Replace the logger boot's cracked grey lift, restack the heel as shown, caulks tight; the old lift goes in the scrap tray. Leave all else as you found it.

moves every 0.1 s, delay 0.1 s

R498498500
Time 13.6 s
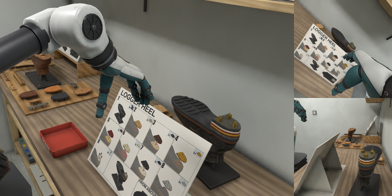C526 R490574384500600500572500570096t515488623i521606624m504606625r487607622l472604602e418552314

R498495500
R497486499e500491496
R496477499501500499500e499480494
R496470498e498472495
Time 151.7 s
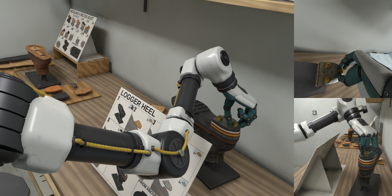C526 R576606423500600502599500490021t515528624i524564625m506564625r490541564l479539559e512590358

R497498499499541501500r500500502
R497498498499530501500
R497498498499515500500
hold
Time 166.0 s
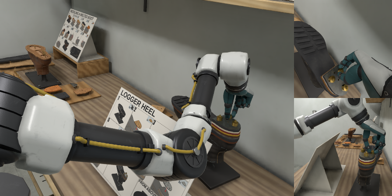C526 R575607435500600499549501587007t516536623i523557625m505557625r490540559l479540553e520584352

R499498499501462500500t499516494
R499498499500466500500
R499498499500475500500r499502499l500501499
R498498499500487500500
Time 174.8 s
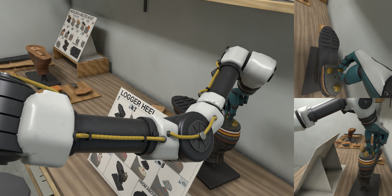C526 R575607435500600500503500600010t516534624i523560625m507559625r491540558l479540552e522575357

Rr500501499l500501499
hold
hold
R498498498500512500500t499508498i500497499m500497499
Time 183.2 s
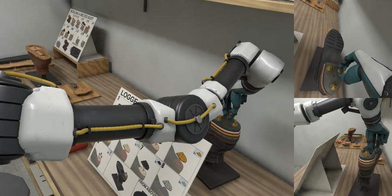C526 R575606435500600499484500599010t516534624i524559625m506559625r490542556l478542551e520569362

R499498499500523500500t499505499i500497500m500499500
R499498499500532499500t500499500i500501500m500501500
R499498499501538499500t501498500i500503500m500503500
R499498499501542500500t501496500i500505500m500504500
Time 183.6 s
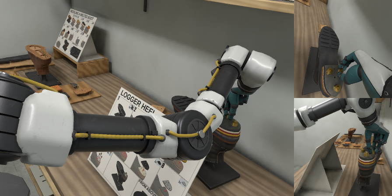C526 R575606435500600499510501599012t516533625i524559626m506560625r490542556l478542551e522577355

R498498499500546500500
R497499500500549500500t500498500i500503500m500502500r500500501
R497499500500551500500m500501500r500498503l500500503
R497498500500551500500t499500500m500501500r500498506l501498505
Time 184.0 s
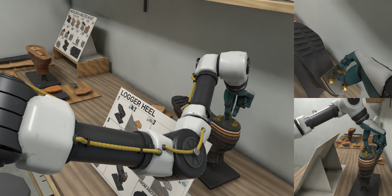C526 R575606435499600500567500574019t516529624i524564626m506564625r490542556l478542551e518586354

R498498500499552500500r500499504l501497505
R498498500499550499500t499500500r500500503l501498504
R497498499499543499500r500500502l500500503
R497498499499533499500r500500502l500500502
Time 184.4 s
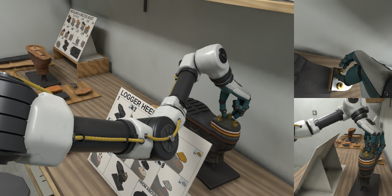C526 R575606436499600501599501511020t516529624i524565626m506565625r490540562l479539556e506585370

R498498498499518500500r500500502l500500502
R498498498499506500500r500500502
Rr500500502
Rr500500502
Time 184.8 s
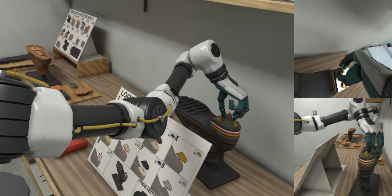C526 R575606436500600500598500481020t515529624i524565626m506565625r490540564l478539559e502579378

Rt500503500i500496500m500498500
R498498499500499500500t500505500i500494500m500495500
R498498499500498500500i499494500
R499498499500498500500t500505500i499495500m500495500
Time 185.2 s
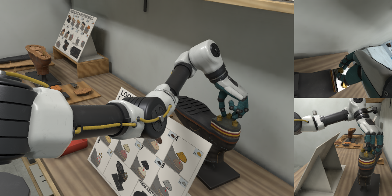C526 R575606436500600500598500481016t515531625i524562626m506563625r490540566l478539559e502579378

R499498499500498500500t500503499i499498499m500499499
R499498498500496500500t500508497i499496498m500498498r500500498l500500499
R499498498500494500500t501513495i499494497m499496497r500500497l501500497
R499498498500486500500
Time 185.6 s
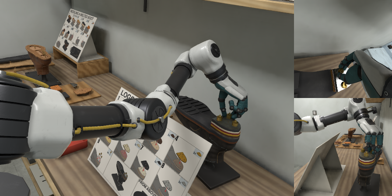C526 R575606436500600500599500485012t515533624i523559626m506560625r490540566l478539559e502579377

R500498498500476500500r500500497
R500497498501465500500m500496499r500500497l500500498
R500497498501457500500l500500498
R500497499500452500500r500500497l500501498
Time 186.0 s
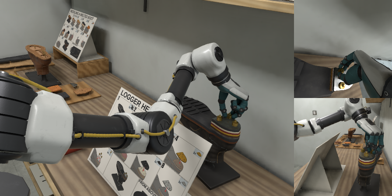C526 R575607436499600500599501516010t516533624i524558625m506559624r490540562l479540556e507586369

R500497499500451500500
R499497499501450500500t499512496r500501497l500501498
R499497499501451500500
R499497499501453500500
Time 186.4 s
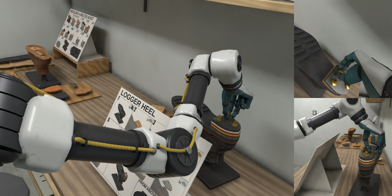C526 R575607436500600499567501574010t517533624i524558625m506559624r490540559l479541554e517586355

R500497500501456501500t498512497r500501498l500501498
R500497500501459501500
R500497500501464500500
R499497499501471500500r499501499
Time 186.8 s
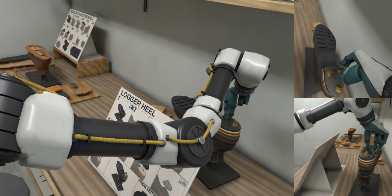C526 R575606436499600499511501599010t516533624i524559625m506559624r490541557l478542551e522577355

R499497499501483500500
hold
hold
R499497499500502499500t497512496r500501500
